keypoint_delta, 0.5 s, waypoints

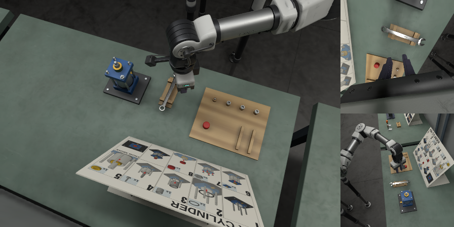R 7 624 313, 0 100 0, -15 0 99, 28. Base. Camera 747, -5 94 33, 100 5 0

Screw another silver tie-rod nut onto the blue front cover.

R614545483529500517470500484
